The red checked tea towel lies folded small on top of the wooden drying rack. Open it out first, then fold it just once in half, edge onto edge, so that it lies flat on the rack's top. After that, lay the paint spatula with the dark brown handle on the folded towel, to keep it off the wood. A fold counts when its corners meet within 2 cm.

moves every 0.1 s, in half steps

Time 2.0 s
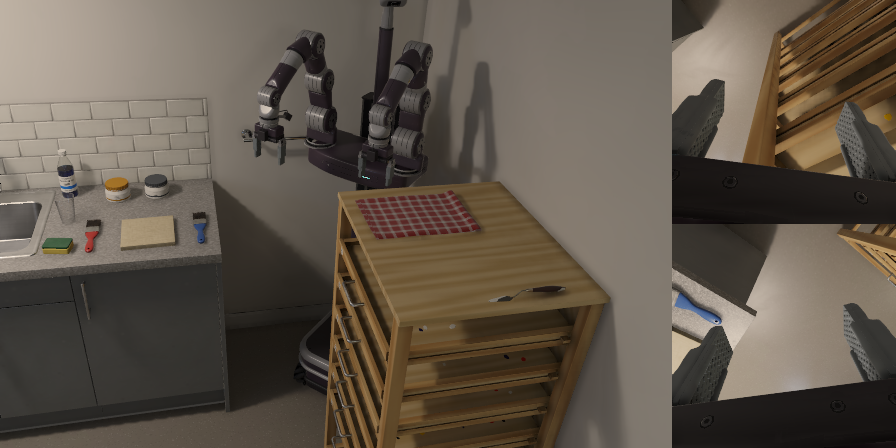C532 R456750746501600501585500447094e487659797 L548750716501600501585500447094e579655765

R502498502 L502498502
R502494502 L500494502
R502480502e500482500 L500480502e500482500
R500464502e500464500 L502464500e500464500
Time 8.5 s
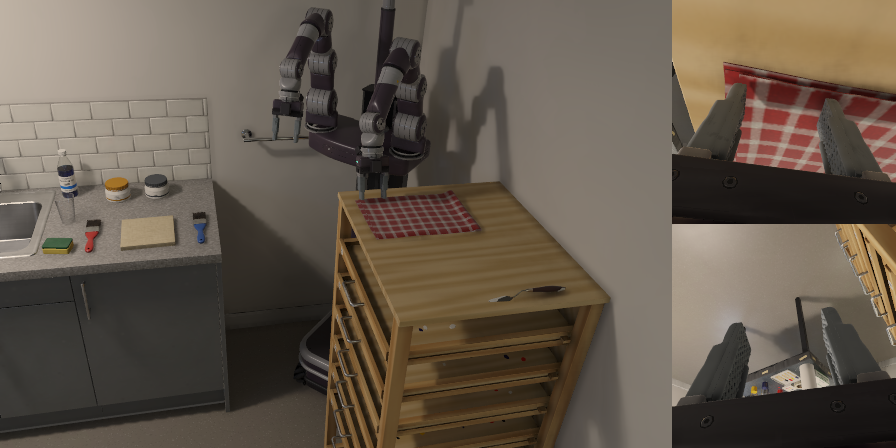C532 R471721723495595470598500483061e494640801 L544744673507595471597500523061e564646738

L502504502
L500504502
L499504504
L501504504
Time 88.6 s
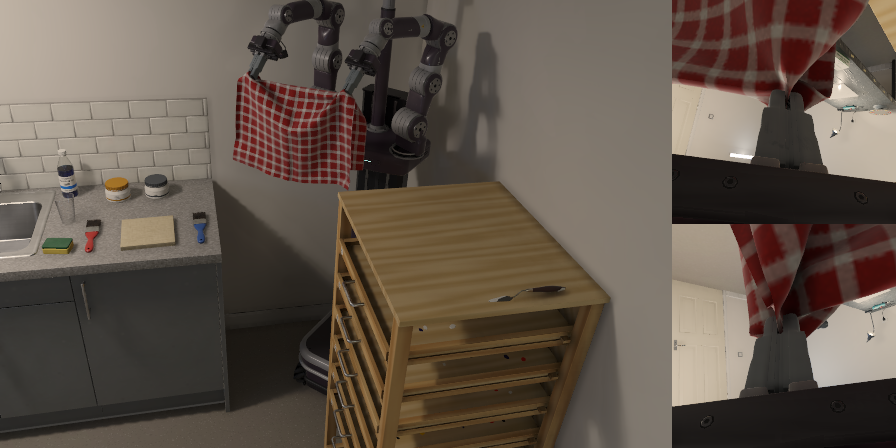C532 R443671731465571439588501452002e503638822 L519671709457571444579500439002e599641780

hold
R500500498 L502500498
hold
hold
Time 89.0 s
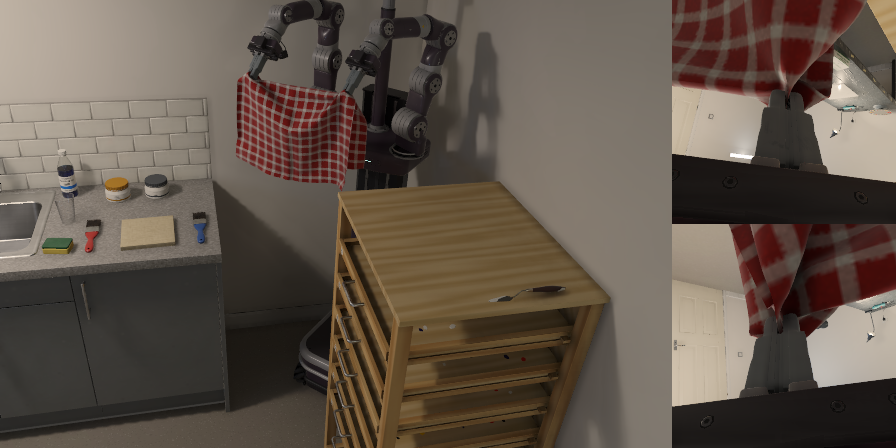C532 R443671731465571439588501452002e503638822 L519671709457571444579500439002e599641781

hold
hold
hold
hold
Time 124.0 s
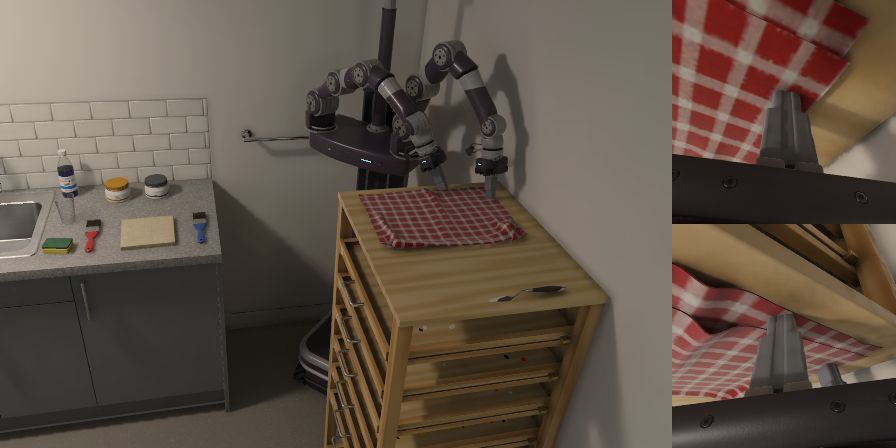C532 R603745697545585474550500587000e538672764 L640746688509598481589501547000e600646741

L493498521
L493500519
L494500511
hold
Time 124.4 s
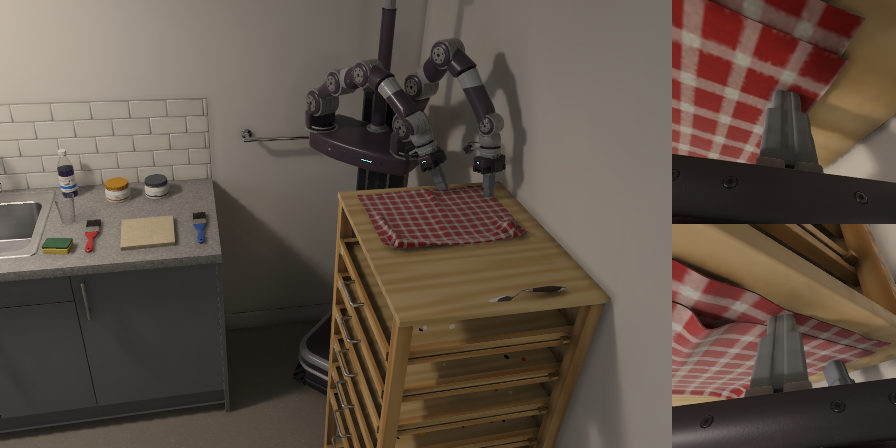C532 R603745697545585474550500587000e538672764 L639746691509598481588501547000e599645743

hold
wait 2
R497482504 L497480504
R494466503 L496460503500500500510
R476462499500506500500 L486454502500502500508
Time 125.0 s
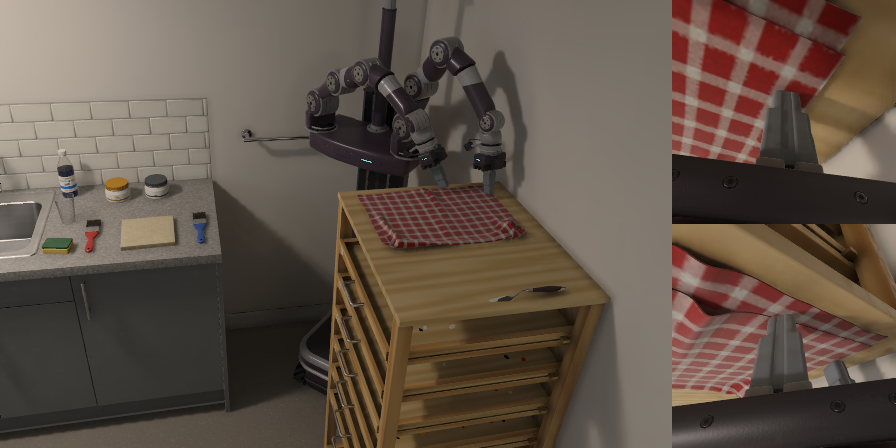C532 R603743697545585473550500587000e537670765 L639744691509598481588501547000e597644745

R452466496500512500500 L474462501500504500515
R428480493500516500500 L462476499502506500500
R411490486502520502500 L454486498502508500517
R407496486502522502500 L452492498502508500500
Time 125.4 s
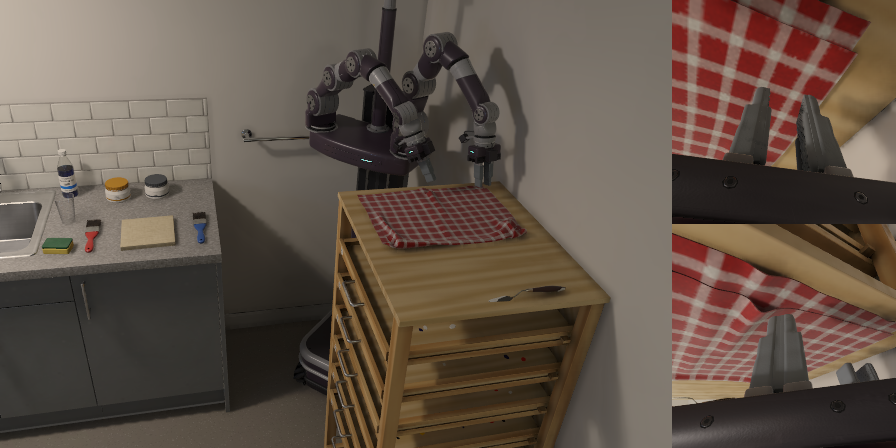C532 R589737695542585469560500580000e530664768 L631737690509598482590500543025e592642748

R405498485502522502500 L452494498502510500509
R405498485502522502500 L452494498500510502500
R407498488502522502500 L450494499500508502505
R423502490502518502500 L439496500502510500500
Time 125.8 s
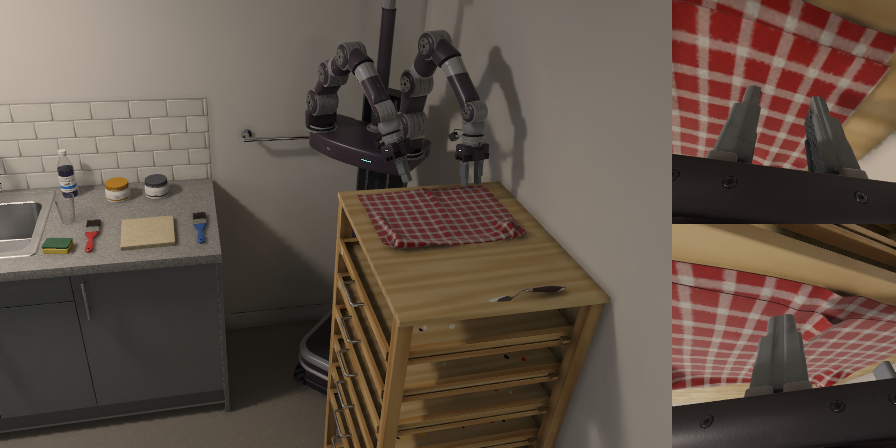C532 R570737691536586463572500569000e521659769 L621736689507598482593500537039e588641751

R439508492502514502500 L426496498502512500500
R462512495 L416500497502514502500
R482514498500504502500 L409502498502514502500
R494514497 L415506499502512502500
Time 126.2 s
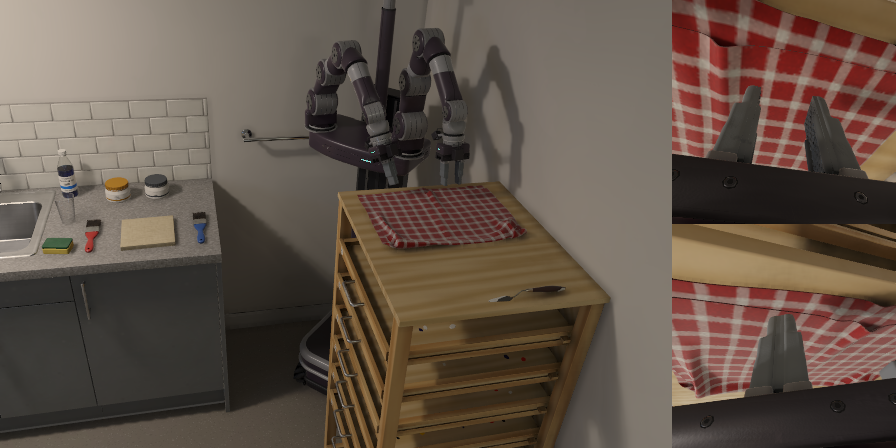C532 R561739689532586461576500564000e519658769 L604736688506598483596499528039e583640753

R496514499 L430508499501510504500
R498518500 L456516500501506504500
R498520500 L476522501500504502500
R500512500 L490516503
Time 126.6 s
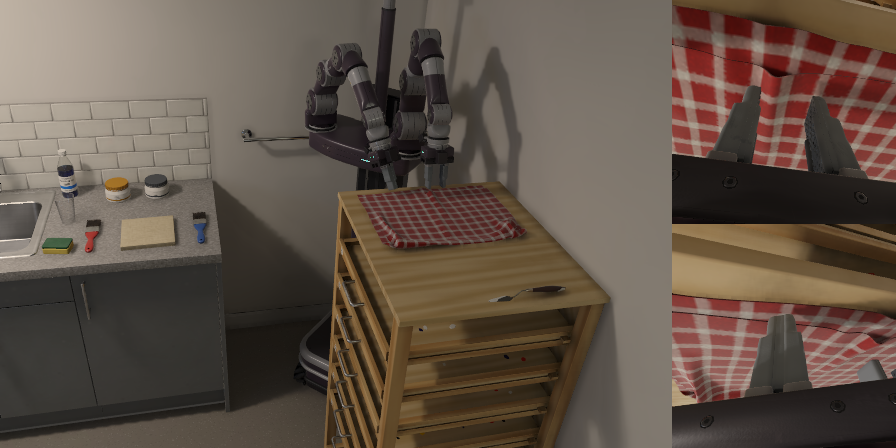C532 R561744688532587461577500564000e519660767 L594739688505599484597499523039e582641752

hold
hold
hold
R497500504 L497506504
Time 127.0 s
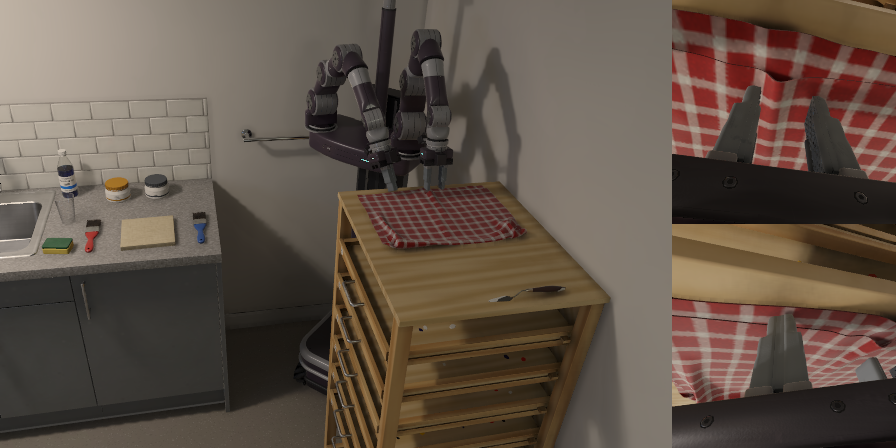C532 R561744688532587461577500564000e519660767 L593740688504599483597500523039e582641752

R499504504 L496516501
R500506502 L494518499
R500504502 L494514501500500502500
L496508503
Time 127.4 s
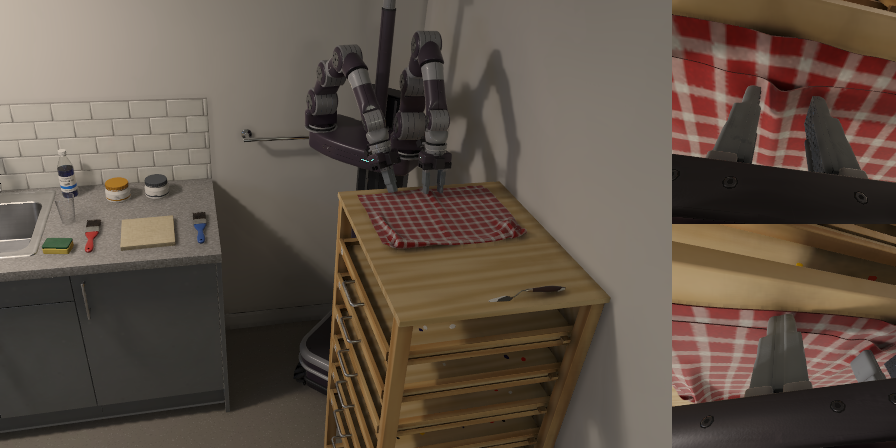C532 R561745688532587461577500564000e519661766 L592744687504599483597500523039e582642749

R497500504
hold
hold
hold
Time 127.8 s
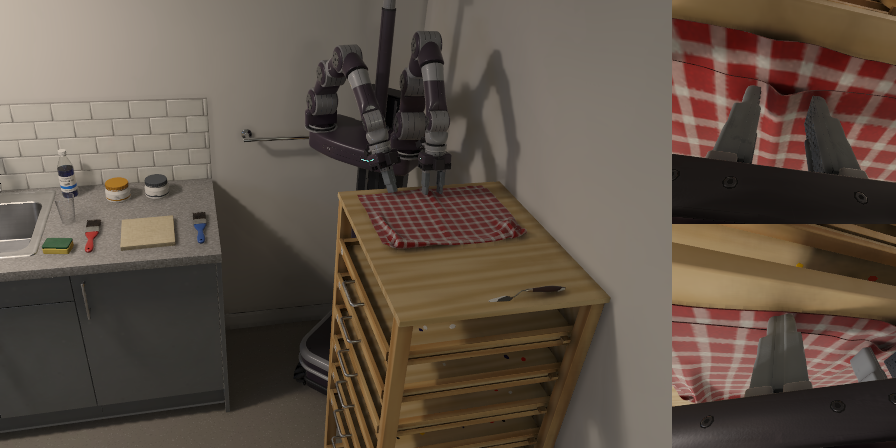C532 R561745688532586461577500564000e519661766 L592744687503599483597501523039e582642749

hold
L498498500
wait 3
R500500502
R500502502
L500500502
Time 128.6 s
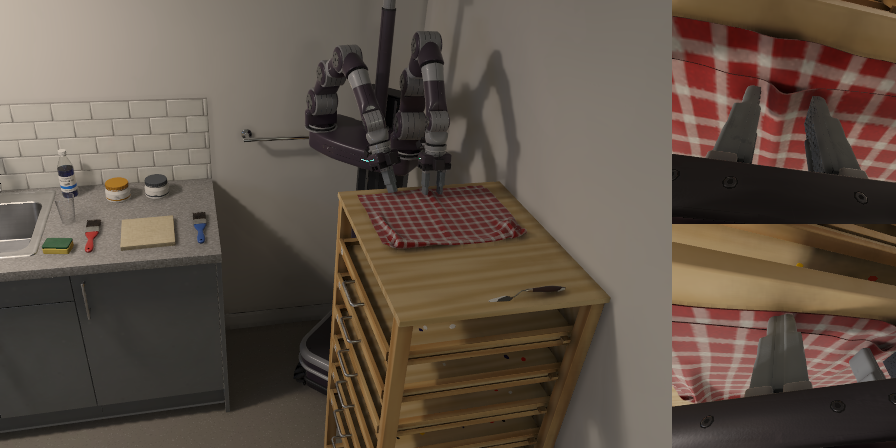C532 R561746688532586461577500564000e519661766 L592744687503599483597501523039e582642749

hold
L500498502
hold
R500502502
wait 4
R500504502 L498500502
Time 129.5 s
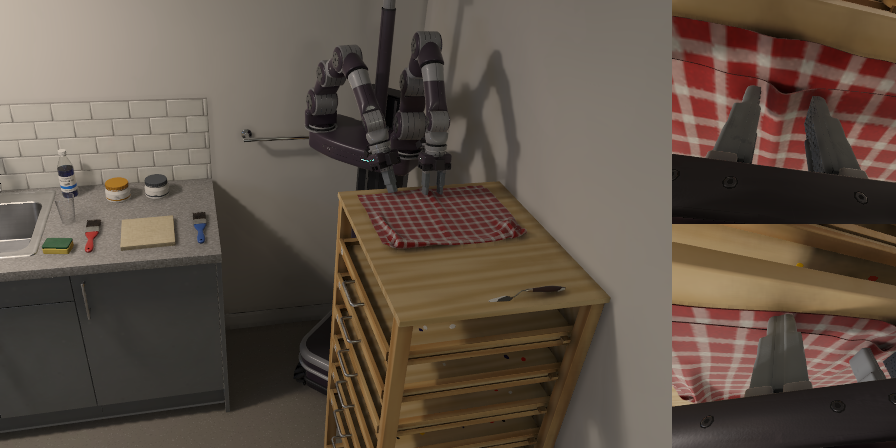C532 R561746688532586461577500564000e519661766 L592744687503599483597501523039e582642748

L498502502
L500502502
R500502502 L500502502
L500502502
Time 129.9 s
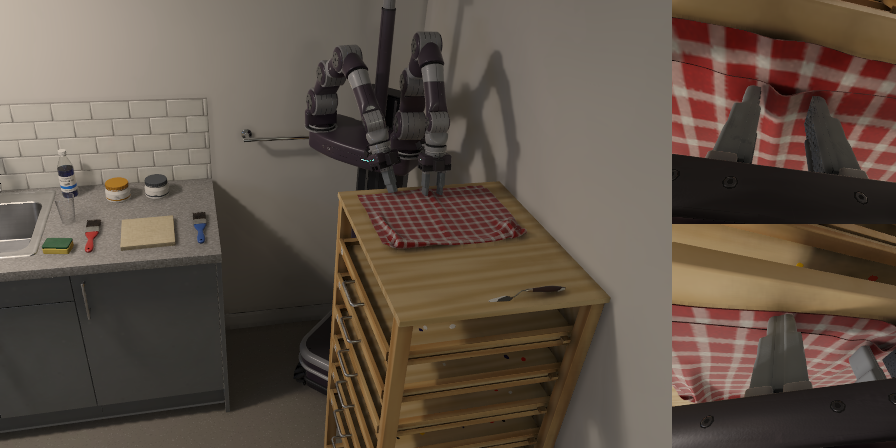C532 R561746688532586461577500564000e519661766 L592745687503599483597501523039e582642748

L498502502
L497502504
L499502504
R500504502 L500502502
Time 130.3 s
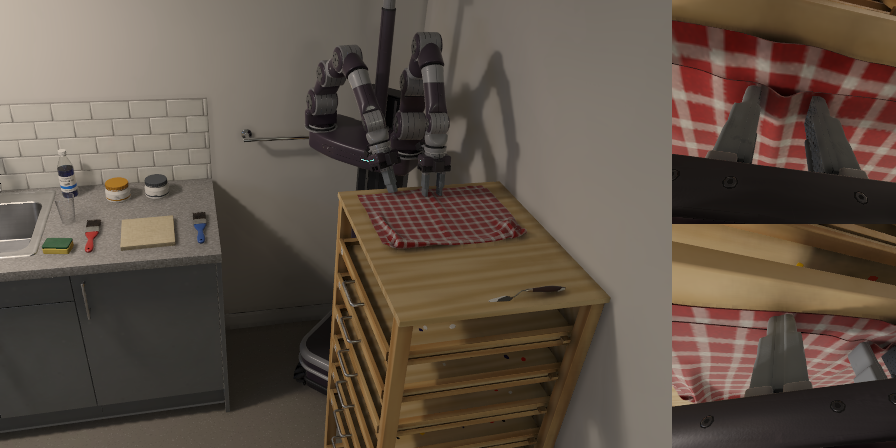C532 R561746688532586461577500564000e519661766 L592746687503599483597501523039e582642747

hold
L500498502
hold
hold
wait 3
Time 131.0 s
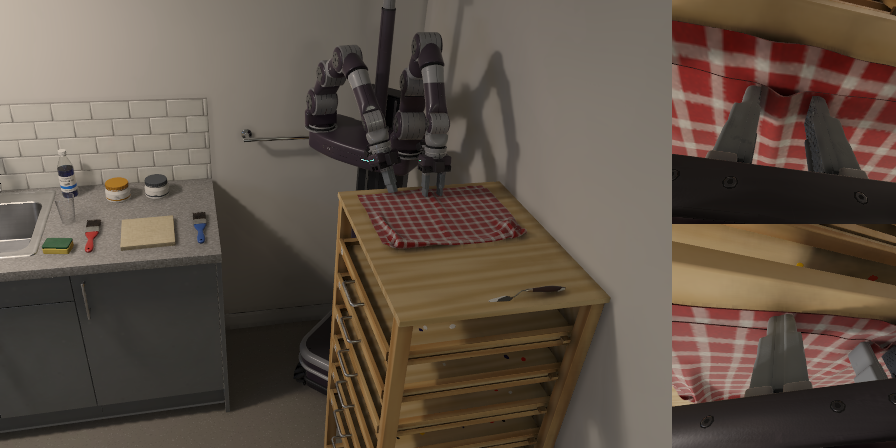C532 R561746688532586461577501564000e519661766 L592746687503599483597501523039e582642747

L498498502500500500490
L498498502500500500490
L498498502500500500497
hold
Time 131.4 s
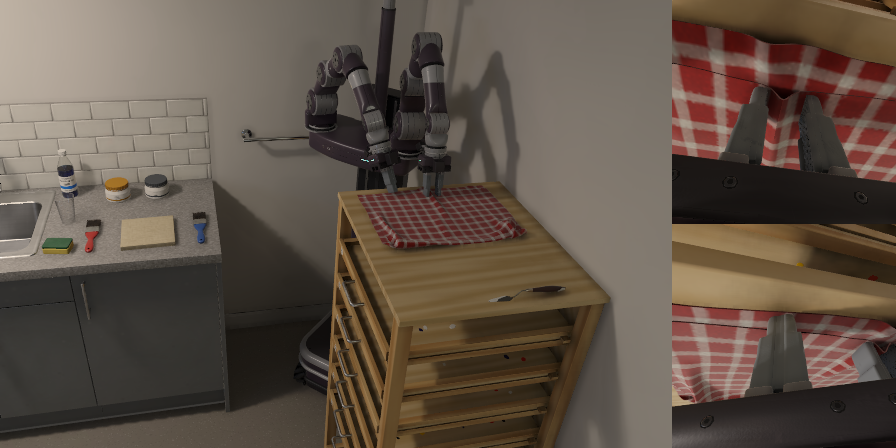C532 R561746688532586461577501564000e519661766 L592746687503599483597501523029e582642747

hold
hold
L500500502500500500490
L500498502500500500490
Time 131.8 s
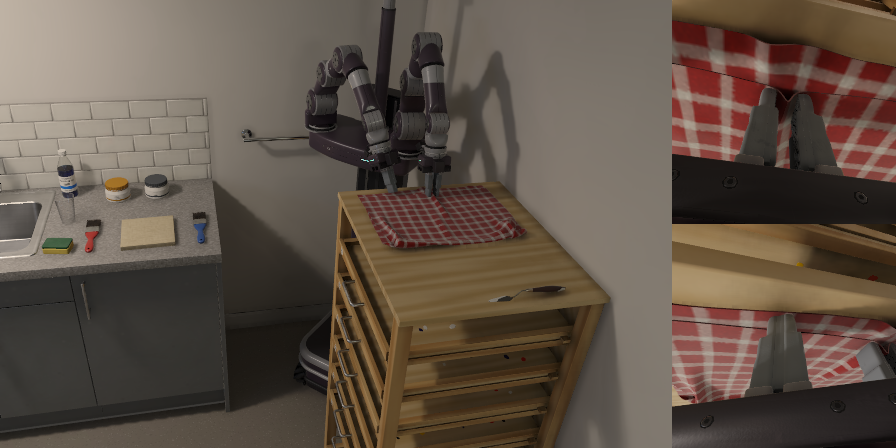C532 R561746688532586461577501564000e519661766 L592746687503599483597501523016e582642747

L498496502500500500492
L498496502498500500492
L500496502498500500495
hold
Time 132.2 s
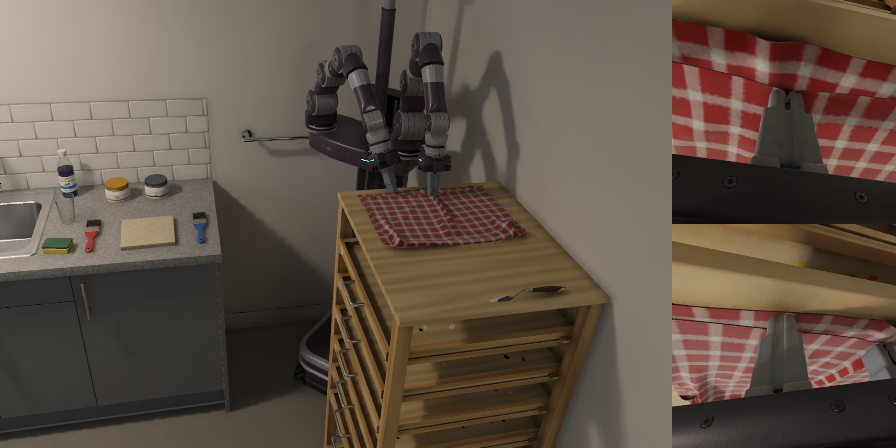C532 R561746688532586461577501564000e519661766 L592746687503598483597501523002e582642748

hold
hold
L497498508
L494498513
L494496513
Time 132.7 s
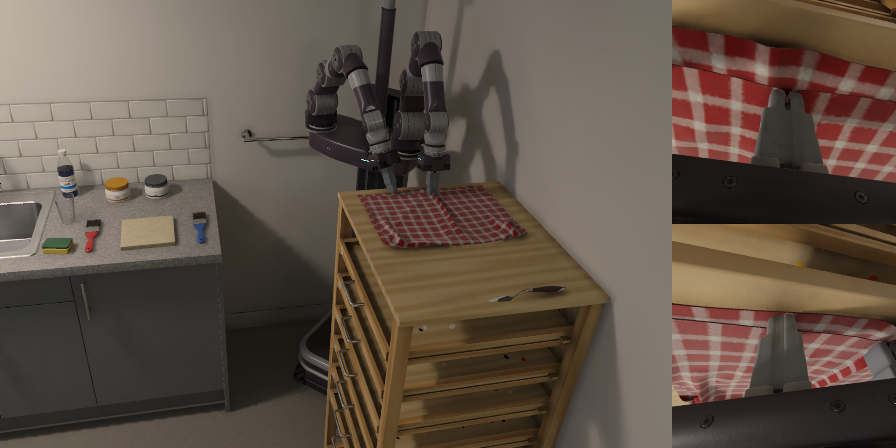C532 R561746688532586461577500564000e519661766 L592745689503598482597501523002e582642749

L494496513
L496496514
L496496516
L494496513
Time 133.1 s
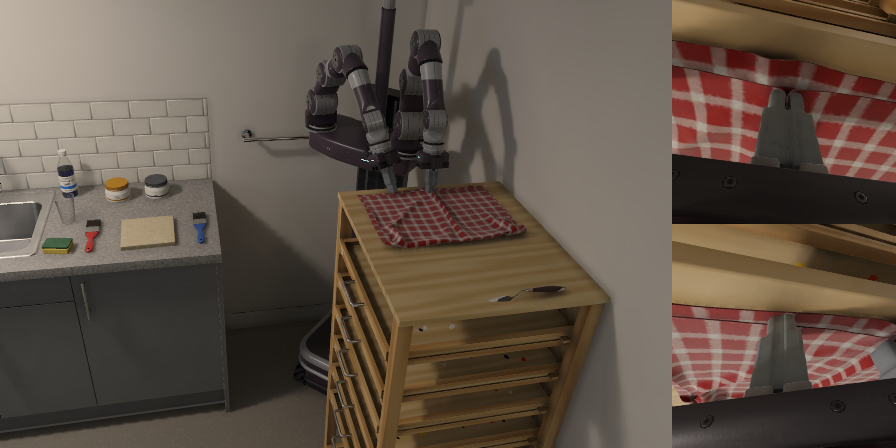C532 R561746688532586461577500564000e519661766 L591745691503598482597501523002e581641752

L494496513
hold
hold
L500498502502500500500
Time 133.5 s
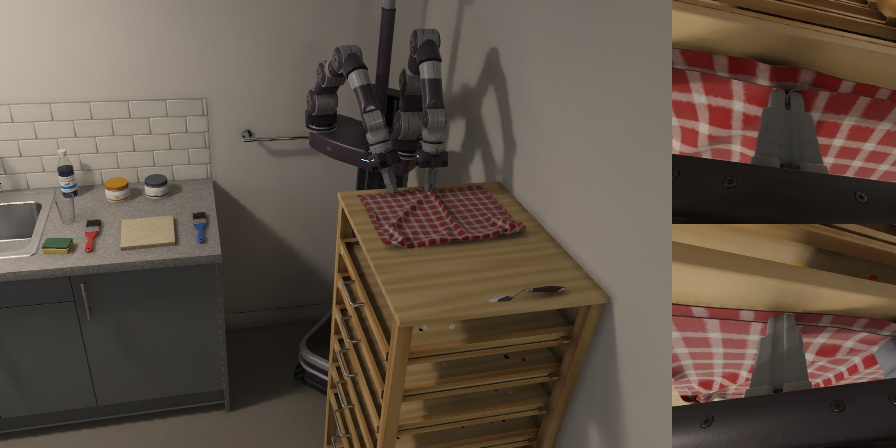C532 R561746688532586461577501564000e519661766 L591745692503598483597501523002e581641753

hold
L498500502
hold
hold
L498500502
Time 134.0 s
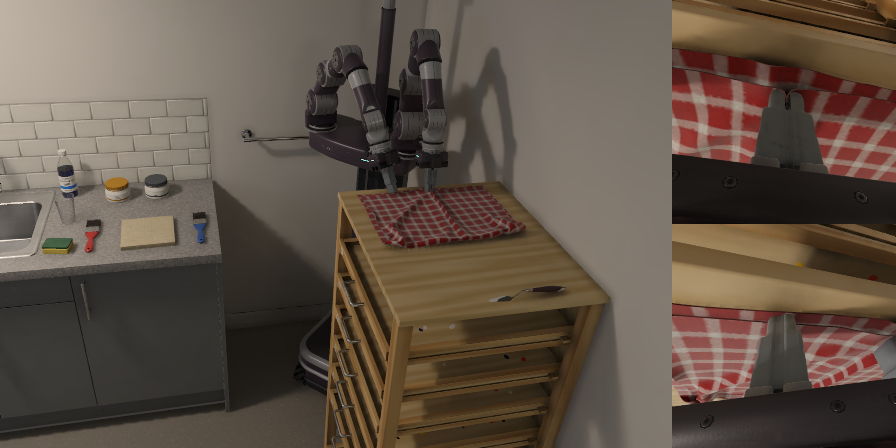C532 R561746688532586461577501564000e519661766 L591745692503599483597501523002e581641752

L498504502
L500506502
L499506504498500500510
L497502504498500500509
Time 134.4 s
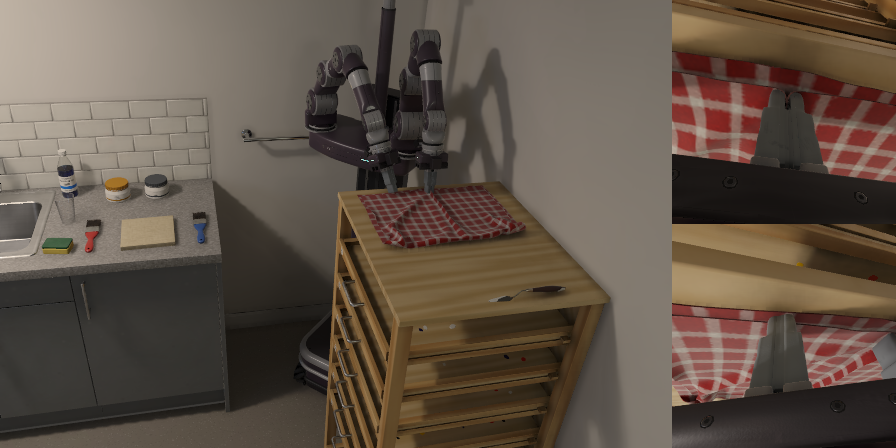C532 R561746688532586461577501564000e519661766 L591746692503598483597501523011e581641752

R497502504 L498500502
hold
R500504502 L500500502500500500511
hold
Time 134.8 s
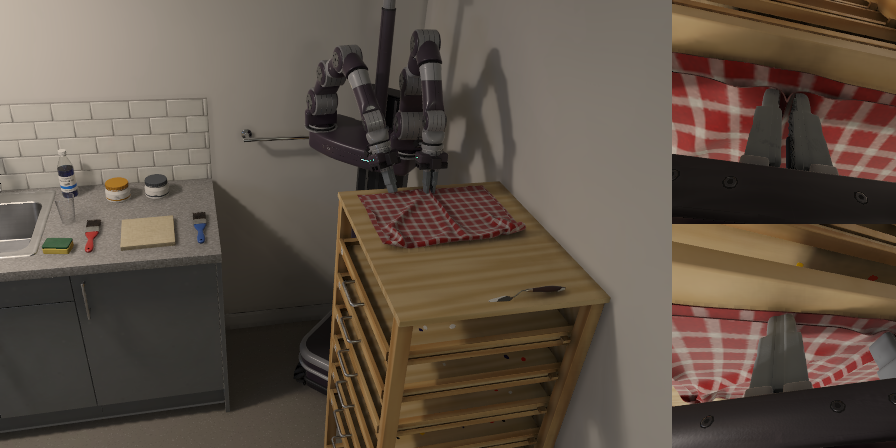C532 R561746688532586461577501564000e519661766 L591746692503598483597501523012e581641752

hold
hold
L498500502500500500512
hold
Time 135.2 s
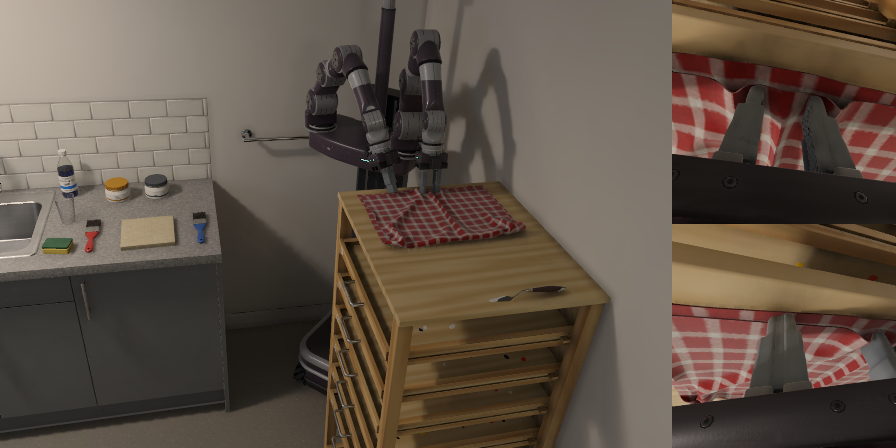C532 R561746688532586461577501564000e519661766 L590746692503598483597501523034e581641752

L500500502500500500511
hold
hold
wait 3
R498480502
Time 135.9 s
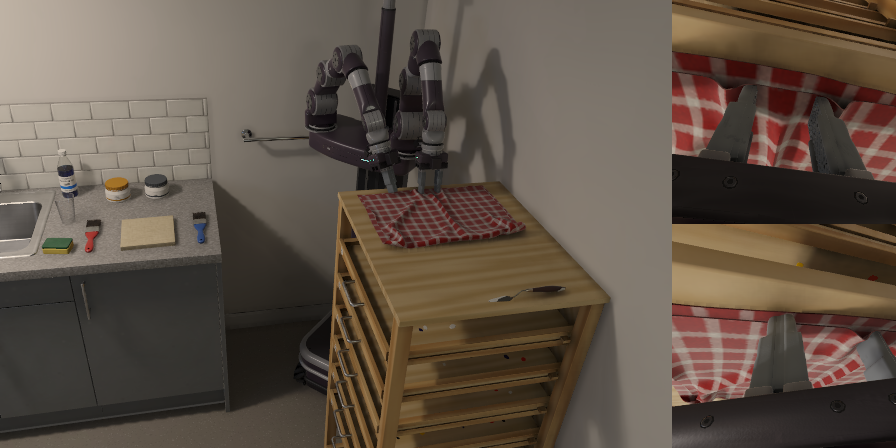C532 R561745688532587461577500564000e519661766 L591746692503598483597501523045e581641752

R498462498500502498514
R497456473498510498500
R495462447496520497533
R494474427494528497500
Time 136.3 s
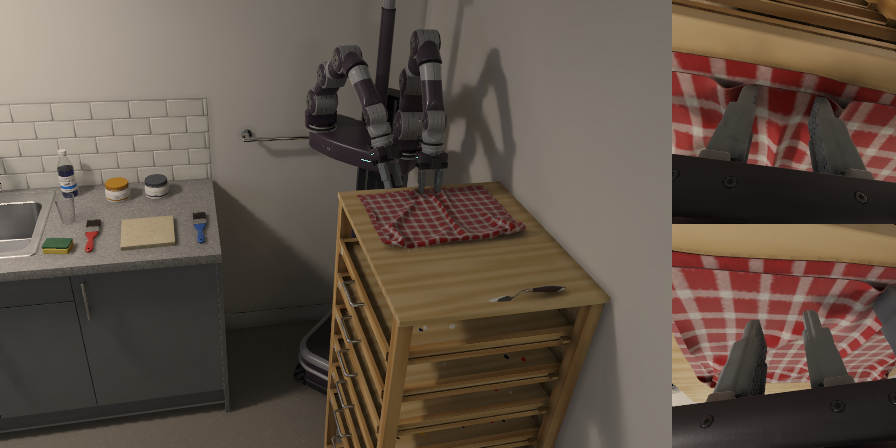C532 R560737680529586457583500556033e519661765 L591746692503598483597501523045e581641752

R491486414494532497520
R490490410493534495500
R490492410491534495518
R491496416492532497500
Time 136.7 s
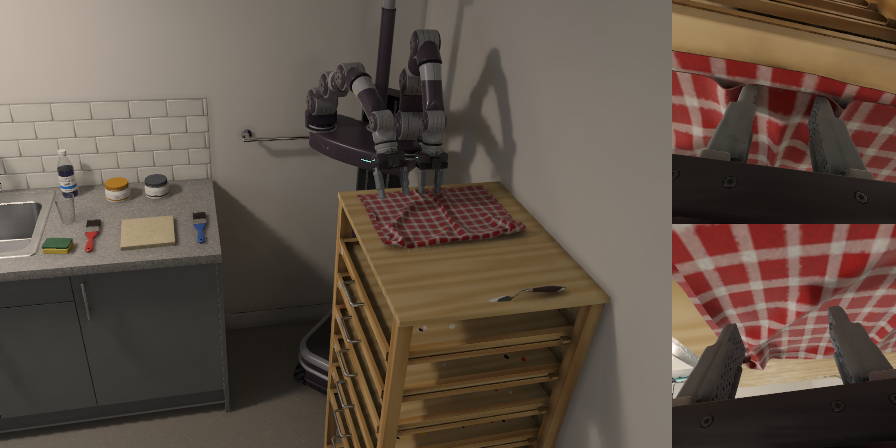C532 R559736660519583448594500534071e523672755 L591746692503598483597501523045e581641752

R494502425492528497500
R495514445494518497500
R497526465496510499500
R499532478496504499500
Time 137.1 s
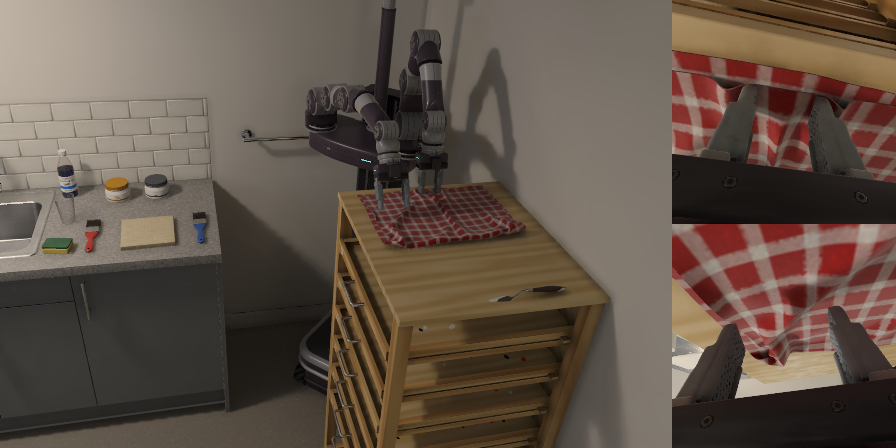C532 R558740649513582444597500523071e525689747 L591746692503599483597501523045e581641752

R502530486
R501516494
R500504500
hold
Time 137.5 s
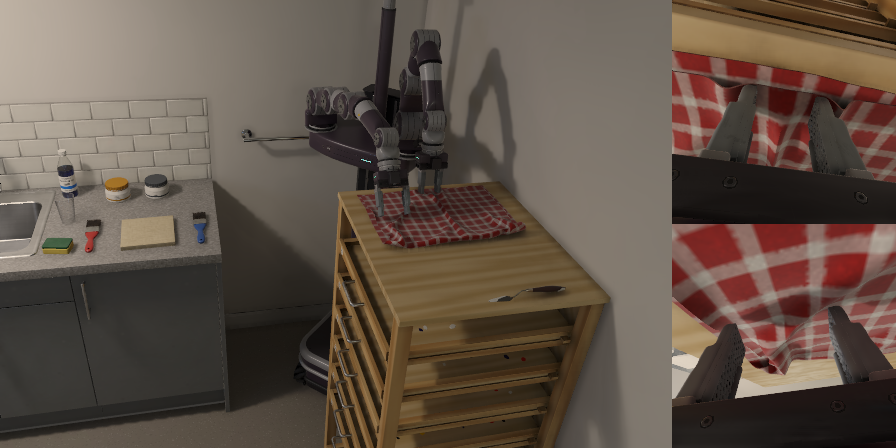C532 R558743647514581443597499523071e526694745 L591746692503599483597501523045e581641752

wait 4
R499496504
hold
hold
hold
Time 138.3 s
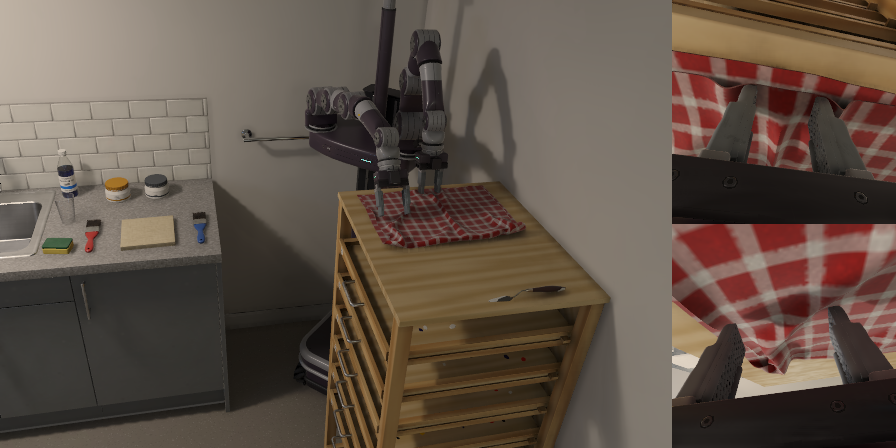C532 R559743647514581443597499523071e526694745 L591746692503599483597501523045e581641752

R497500494494500499500
R496500485490500499500
R494500483488500498500
R494500485488502498500
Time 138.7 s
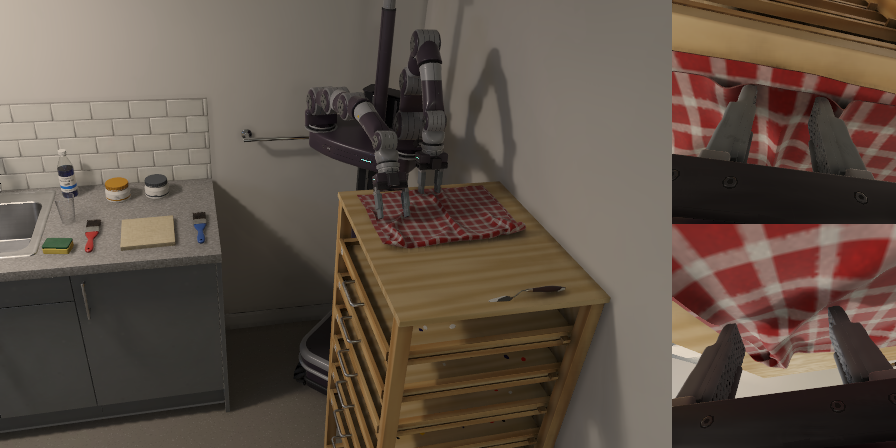C532 R558744644514577438597500523071e525695745 L591746692503599483597501523045e581641752

R497500492
R500498500496500499500
hold
hold
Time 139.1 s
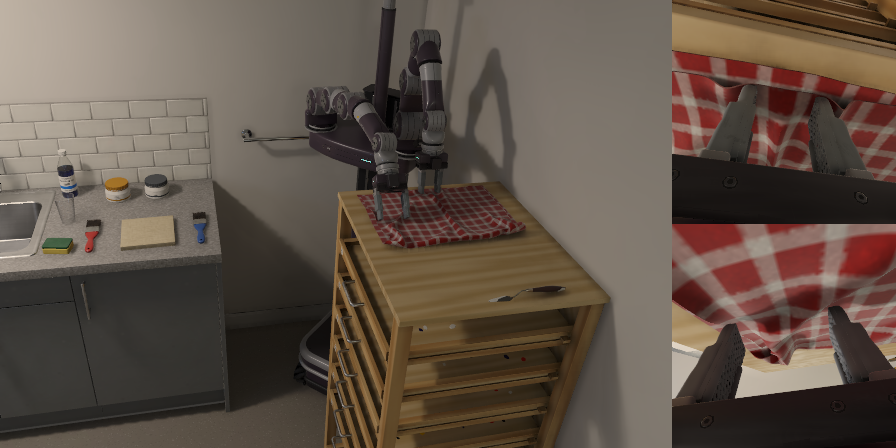C532 R558744643514575436598500522071e525694745 L591746692503599483597501523045e581641752

hold
R498498502
R500500502
R500500502
R500500502
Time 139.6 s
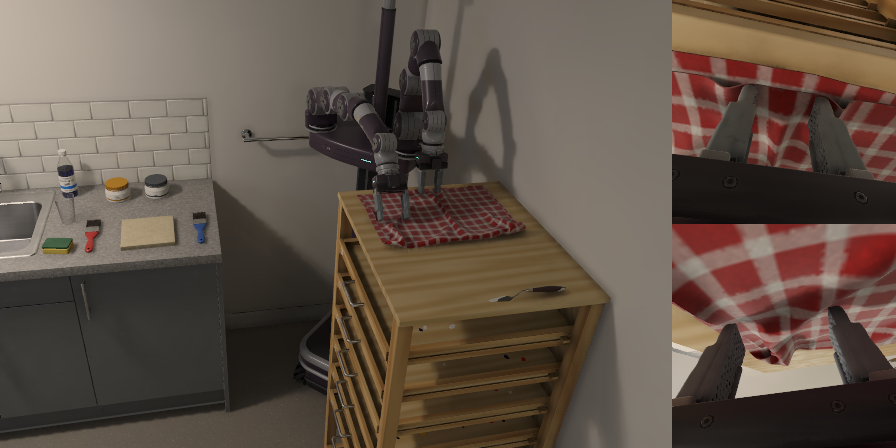C532 R558744642514575436598500522071e525695744 L591746692503599483597501523045e581641752

hold
R500500502
hold
hold
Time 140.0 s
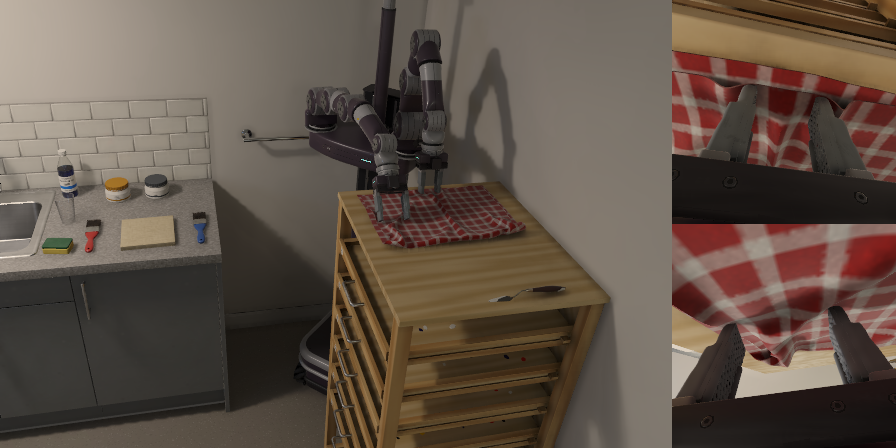C532 R558745642514575436598500522071e525696744 L591746692503599483597501523045e581641752

hold
R496498503500500500508
R492498503500500500515
R490498503
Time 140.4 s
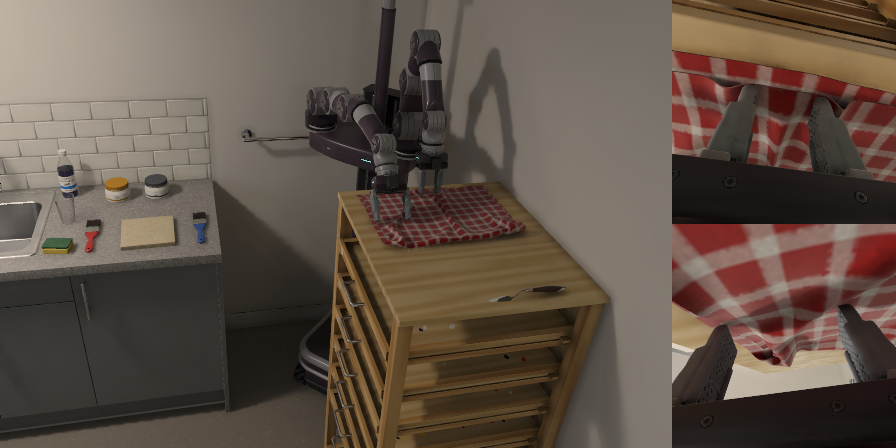C532 R557745642514575436598500522086e525696744 L591746692503599483597501523045e581641752

R490498501500500500508
R490498501
R490498503
hold
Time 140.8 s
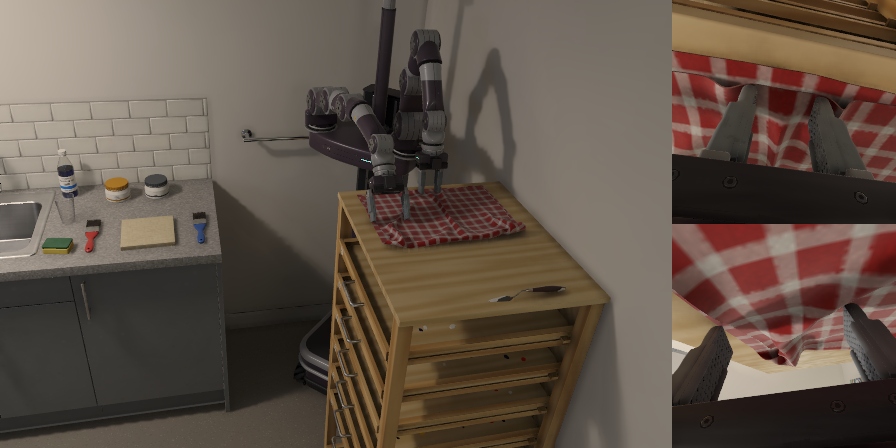C532 R555745641514575436598500522094e524695744 L591746692503599483597501523045e581641752

hold
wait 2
R501488504500500500496
R503482504500500500475
R511486506
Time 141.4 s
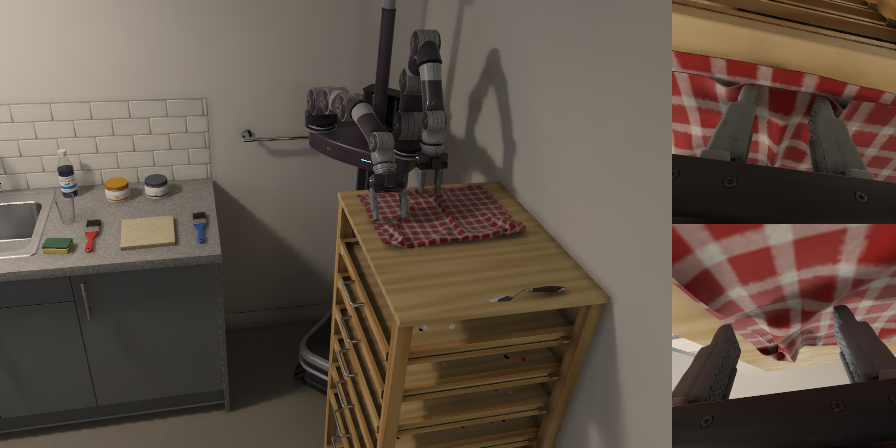C532 R555743641514575436598500522079e524695744 L591746692503599483597501523045e581641752

R517496508500500500497
R515504506
R510508503
R502508502
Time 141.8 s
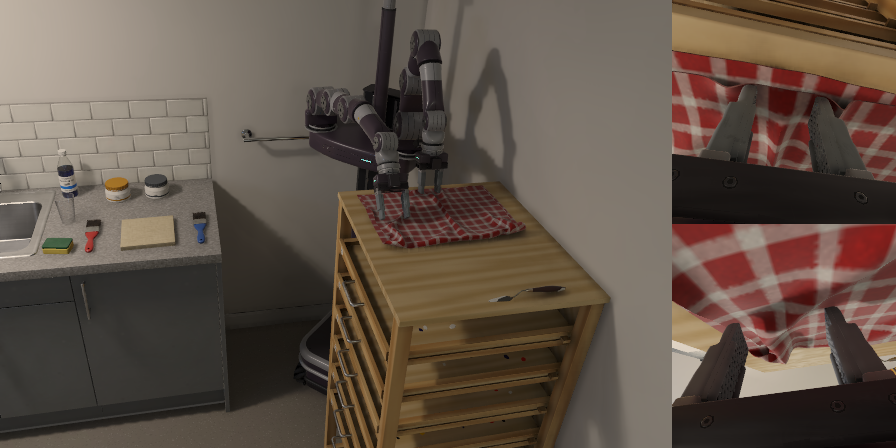C532 R558743642514576436598500522066e526697744 L591746692503599483597501523045e581641752

hold
hold
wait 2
R499500504
R499502504
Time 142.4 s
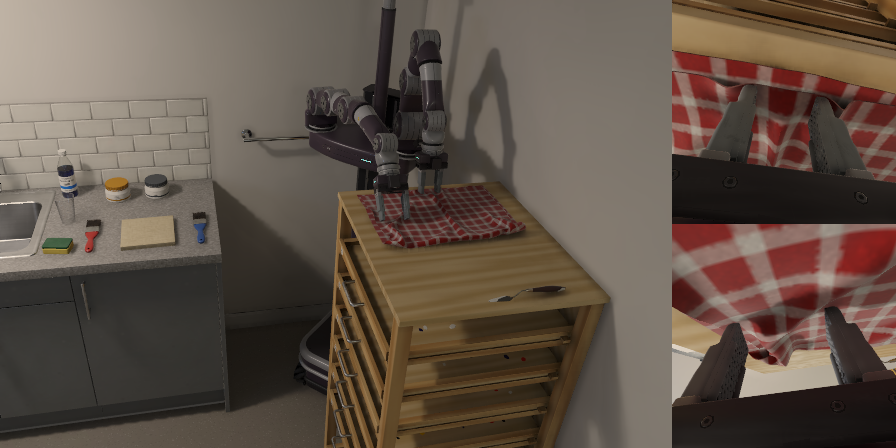C532 R558744642514576436598500522066e526698744 L591746692503599483597501523045e581641752

R499502504
R499502504
R499502504
R499502504
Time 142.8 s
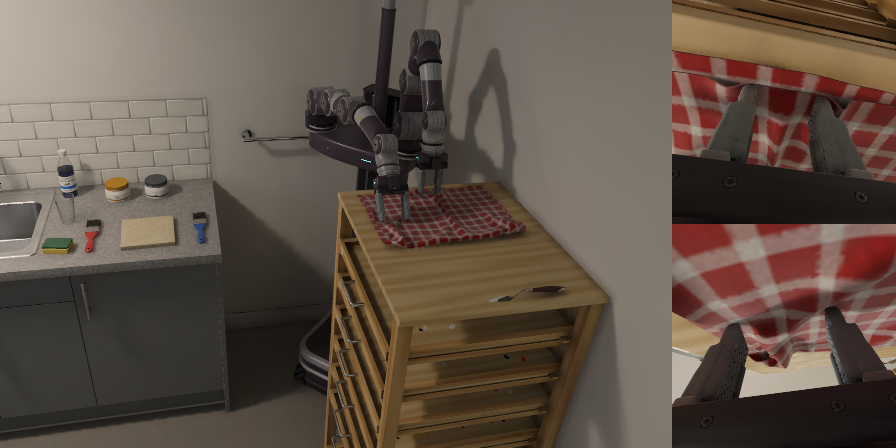C532 R559745642514575436598500522066e526698744 L591746692503599483597501523045e581641752

R499504504
R499506504
R499498504 L500498502
hold
hold
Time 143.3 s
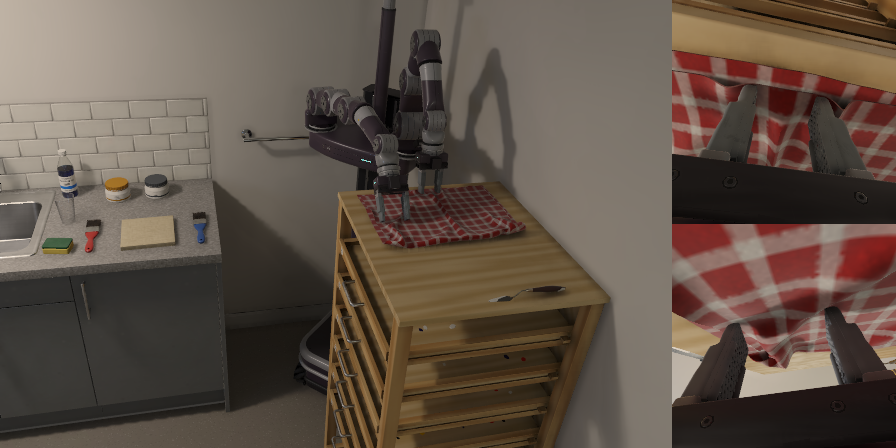C532 R559745642514576436598500522066e526698744 L591746692503599483597501523045e581641752

hold
hold
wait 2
R499500504500498500507
R496500503
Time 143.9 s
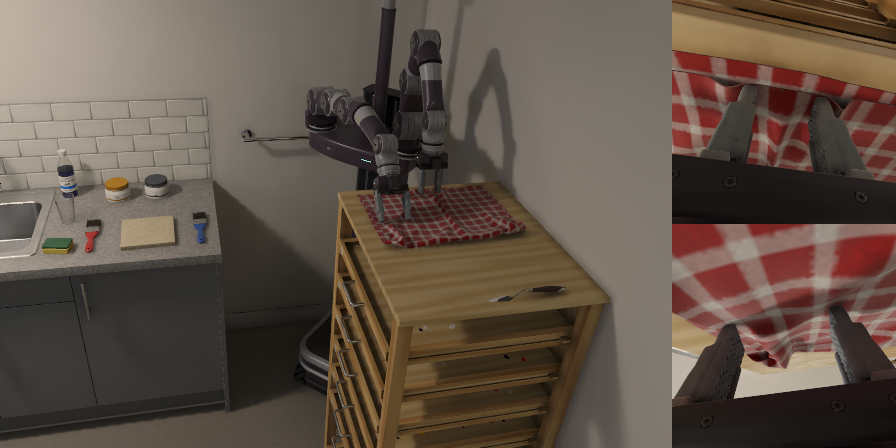C532 R559745642515575436597500523073e526698744 L591746692503598483597501523045e581641752

R492500503500500500506
R492500503
R492500503500500500507
R492500503
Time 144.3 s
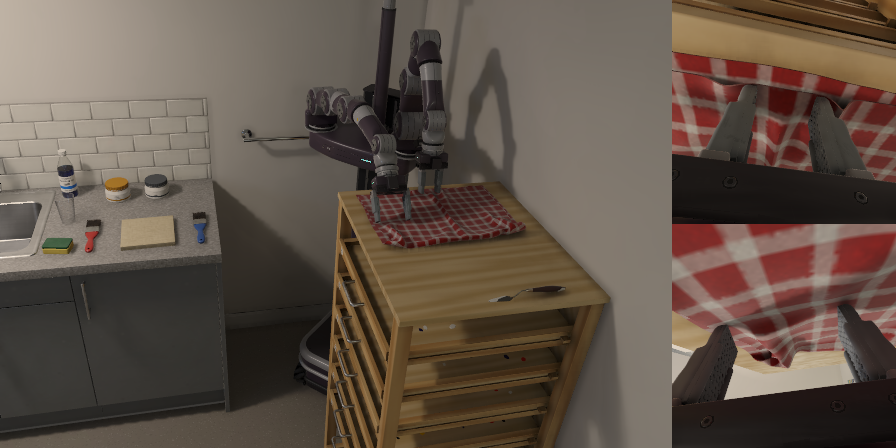C532 R557745641515575436597500523085e525697744 L591746692503598483597501523045e581641752

R490500503500500500506
R490500503
R492500503
R494500501
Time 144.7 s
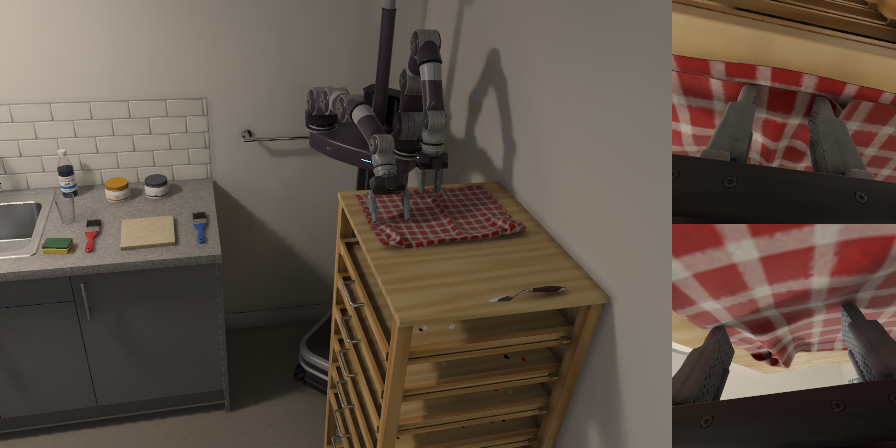C532 R556745641515575436597500523091e524696744 L591746692503598483597501523045e581641752

hold
hold
hold
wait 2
L497478504
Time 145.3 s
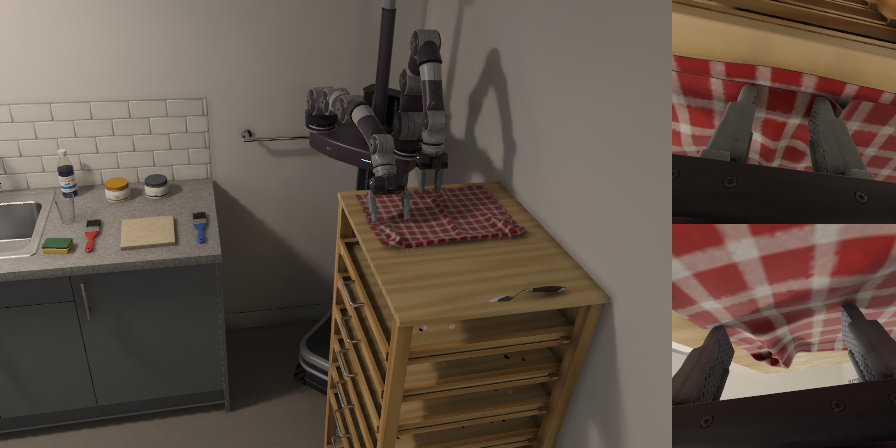C532 R556745641515575436597500523091e524696743 L591746692503599483597501523045e581641752

L500456502
L508444497
L522444487500498500500
R497500504 L545462468498494498500
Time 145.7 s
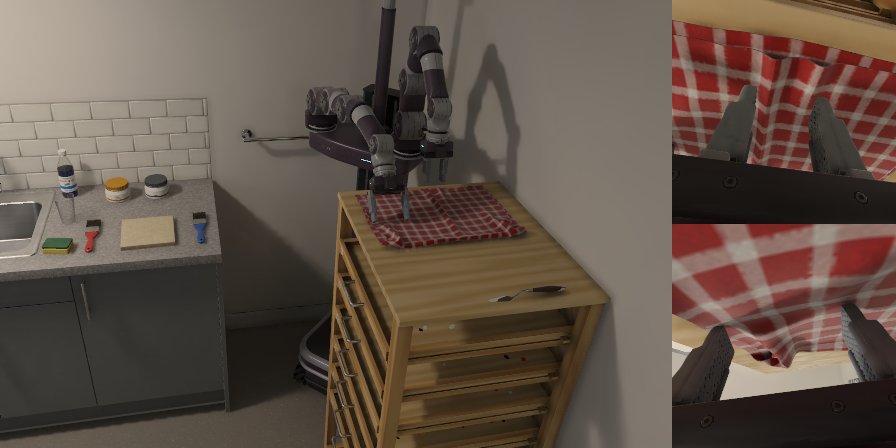C532 R556745641515575436597500523091e524697743 L594734690503598482597501524045e581640757

L565482452496492497500
L578494444496492497500
L580498444494492497500
L580498444494492497500
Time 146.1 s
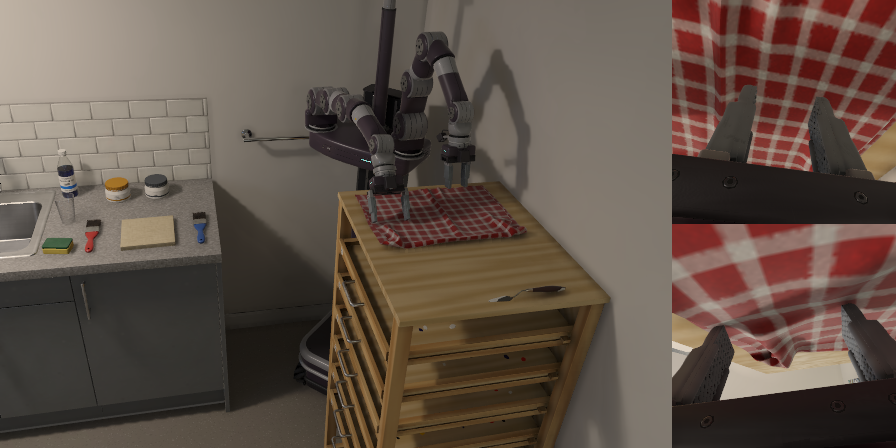C532 R556745641515575436597500523091e524696744 L611733678505598480596501529045e586642747

L578496444495492495500
L580496444495492495500
L580498444494492497500
L580498444494492497500
